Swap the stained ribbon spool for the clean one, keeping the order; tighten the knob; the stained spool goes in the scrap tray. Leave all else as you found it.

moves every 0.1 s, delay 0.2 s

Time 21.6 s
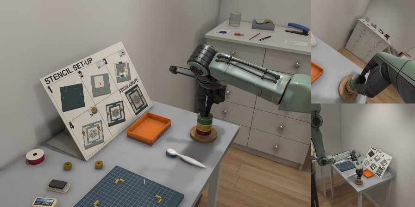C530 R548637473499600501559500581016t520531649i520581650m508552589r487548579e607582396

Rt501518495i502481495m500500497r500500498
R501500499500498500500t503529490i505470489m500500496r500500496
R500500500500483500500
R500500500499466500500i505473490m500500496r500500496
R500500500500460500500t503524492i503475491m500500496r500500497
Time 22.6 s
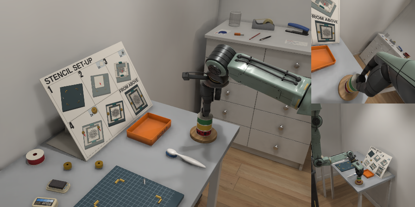C530 R548637473501600499504501600011t521535648i520578650m508553580r487549572e617583390

R500500500500474501500t500515496
R500501500500475501500m500501498r500501498
R500501500500476501500i502485495r500502499
R500501500500476500500t500513497i502486496
R500501500500476500500
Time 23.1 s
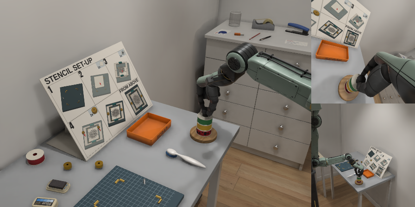C530 R548637473500600500455500589012t520534648i520578650m508554576r487551568e622582383

R500500500500475500500t501515496i503484496
R500500500499475500500t501516496
R500500500499474500500
R500500500500473500500
R499501500500473500500t501514496
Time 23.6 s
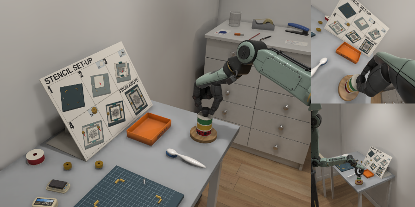C530 R548637473500600500419500559012t520535648i521578650m508554576r487552567e619582384

R499501500499470500500i501485496
R500501500499466500500t501513497i501487496
R500501500499463500500
R499501500500459499500
R499501500500456499500t501514496i502486496
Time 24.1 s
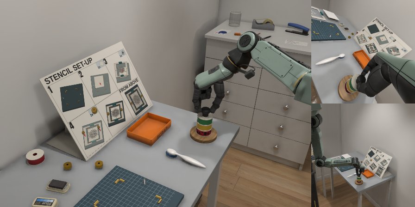C530 R548637473500600500400500504012t519534648i520578650m508554576r487552567e613583396

R499501500499453499500t502516496i503485496
R499501500499451499500t501515496i502486496
R499500500499465499500t501507499i501494499
R500500500499485499500t499500500i499500500
Rt499499500i500501500
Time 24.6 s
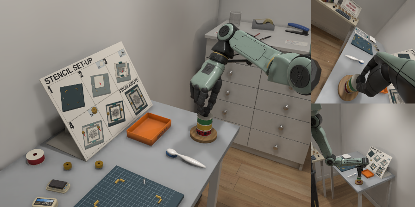C530 R547636473499600501431500428012t520534649i521578650m508554576r487552567e602578419

Rt499499500
Rt499499500i500501500
Rt500498500i500502500
Rt499496500i499504500
hold
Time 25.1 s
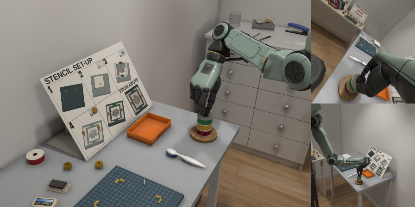C530 R547636473500600500436500423016t520532649i520580650m508554576r487552567e600577422

R500500499500505500500m500499505r500498505
R500500499500522500500t500499500m500500507r500499506
R500500500500539500500m500500507r500499506
R501500500500546500500m500500504r500499506
R501500499501547500500m500500503r500498505
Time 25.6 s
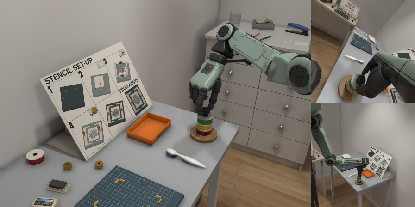C530 R547637473501600500420500440021t519528649i520584650m508553581r487551572e602578419

R501500499501544500500m500500503r500498505
R500500499501539501500
R500500500501537501500m499500503
R500500500501534500500
R500500500501530500500m500500502
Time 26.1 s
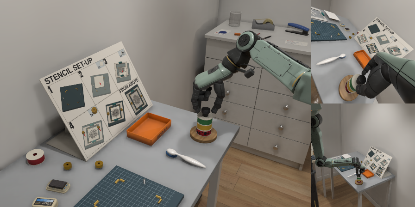C530 R548637473500600499401501517021t519528649i520584650m508553586r487548579e612583397

R500500500501527500500m500500502
R500500499501526500500m500500502
R500500499501526500500
R500500499501525500500
R500500500501524500500
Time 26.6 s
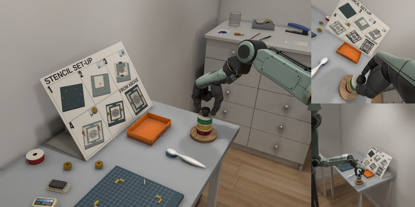C530 R548637473500600499425501566021t519528649i520584650m508553589r487548579e619582385

R500500500501524500500
R500500500500524500500
R500500499500525500500
R499500500501526500500
R499500500501526500500
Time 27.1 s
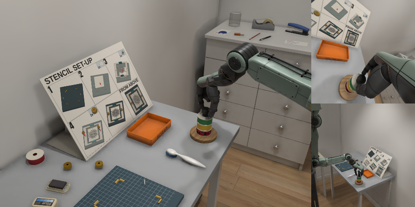C530 R548637473500600499464501593021t519528649i520584650m508553589r487548579e622582383

R499500500500527499500
R500500500499530499500
R500500500499532500500
R499500499499535500500t500503500i500497500
R499500499499539499500t500506500i501494500
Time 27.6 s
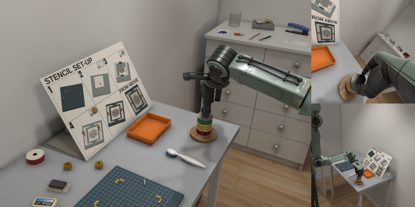C530 R548637473499600500517500599021t519528649i520584650m508553589r487548579e617583389

R499500500499541499500
R499500500499529499500t500505500i501495500
R499500500499511499500t501505498i501494498
Rt502515496i502484495m500500497r500500497
R501500499499498500500t503522493i504476492m500500496r500500496
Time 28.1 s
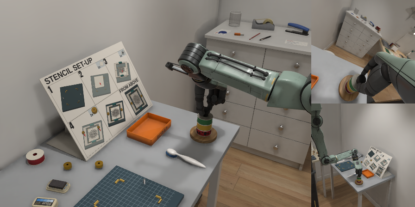C530 R547637473499600501571500571014t519533649i521580651m508553589r487548579e602582400

R500500499499485500500t503524492i504475491
R500500499500467500500t503526491i504473490m500500496r500500497
R500500500500460500500m500500496r500500497
R501500500500462500500t503524492i504474491r500500497
R500500500500465501500t502524492i504475491m500500496r500501497
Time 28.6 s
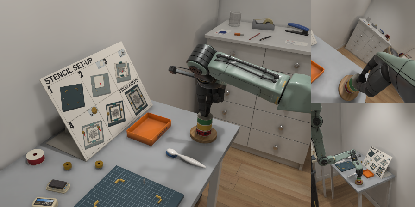C530 R548637472500600500545500589011t520535648i521579650m508553584r487549575e607582396

R500500500501467501500t501522493i504476492m500500496r500501497
R500500500501470501500i504477492r500501497
R500500500500473501500t501521493i504478493m500500497r500501497
R500500500500474501500t501520494m500501497
R500500500500474501500i503479493r500501498
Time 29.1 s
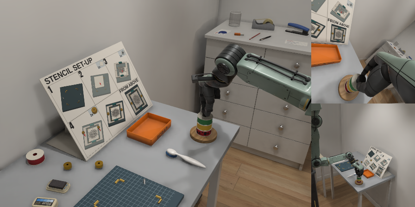C530 R548637473501600500484501599011t520535648i521579650m508553579r487550570e620582387

R500500500500475500500t501519494r500502499
R500500500500476500500
R500500500500476501500
R500500500500476501500
R500500500500475500500t501521494i504478493
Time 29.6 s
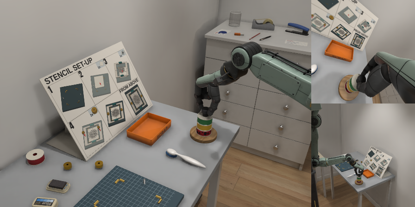C530 R548637473500600500440501580012t520535648i520578650m508554576r487552568e621582383

R499500500500474500500
R499500500500474500500
R500500500500473500500
R500500500500470500500
R499500500499466500500
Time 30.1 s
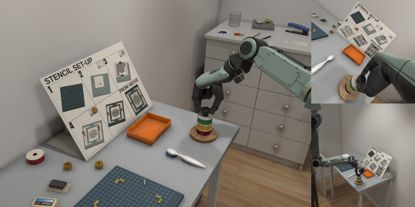C530 R548637473500600500409500542012t519535648i521578650m508554576r487552568e617583387

R499500500499463499500t502520494i502480494
R499501500500460499500
R499501500499456500500t503520494i503481494
R499500500499453499500t502519494
R499501500499451499500t502518495i503483495
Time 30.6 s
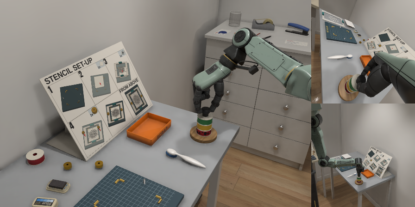C530 R548637473500600501404500474012t519534648i521578650m508554576r487552568e609582404

R499500500499463499500t501509498i501492498
R499500499499484499500t499500500i499500500
R500500499500496499500i499501500
Rt498500500
Rt499500500i500501500
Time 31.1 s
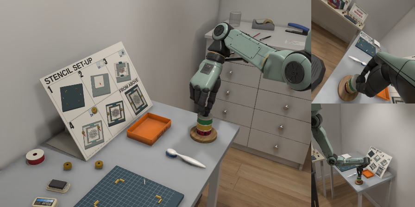C530 R547636473500600500436500423014t521532649i521578650m508554576r487552568e600577422

Rt500499500i500501500
Rt500497500i500504500
Rt499496499
R500500500500503500500i500502500
R500500500500520500500t500499500m500499506r500498505
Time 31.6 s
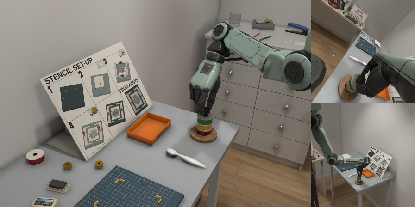C530 R547637473500600500436500423018t520530649i520582650m508554576r487552568e600577422

R501501500500539500500i499501500m500499507r500497508
R501501499500546500500m500500507r500497508
R501500499500547501500m500501505r500499506
R501500500501545501500m500501504r500499504
R500500500501540500500r500500503
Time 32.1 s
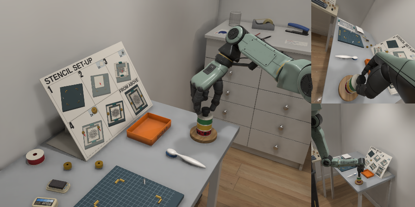C530 R547637473501600499405501469021t519528649i520584650m508553583r487549576e606581411

R500500500501537500500m500500503
R500500500501534501500r500500501
R500500499501530501500
R501500499501527500500m500500502
R501500499501527500500
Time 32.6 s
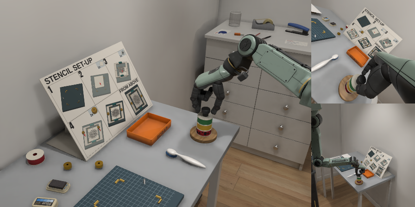C530 R548637473500600499408501540021t520528649i520584650m508553587r487549579e615583391

R500500500501526500500m500499502
R500500500501525500500
R500500499501524500500
R500500499500524500500
R499500500500525500500
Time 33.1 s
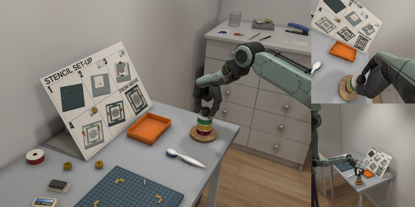C530 R548637473500600499438500579021t520528649i520584650m508552590r487548580e620582383

R499500500501525499500
R500500500501525499500
R500499500500525500500
R500500500500527500500
R499501500500530500500
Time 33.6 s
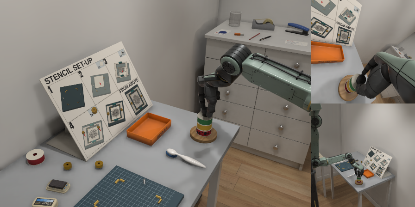C530 R548637473500600500482500598021t520528649i520584650m508552590r487548580e622582385

R499500500500532500500
R499500499499535499500t500502500i500498500
R499501499499539499500t500505500i501495500
R499501500499541500500
R500500500499530499500t500504500i501495500
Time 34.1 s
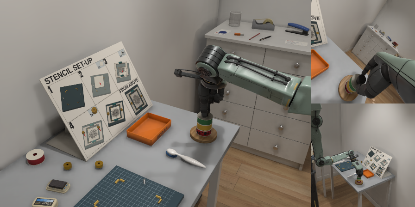C530 R548637472499600501542500591019t520529649i520584650m508552590r487548580e612583393

R500499499499513499500t500501500i500498500
R500500499t501516495i502484495m500500497r500500498
R501500499499499500500t503530490i505471489m500499496r500500496
R500500500499486500500t503532488i505468487
R500500500499469500500i505469488m500500496r500500496
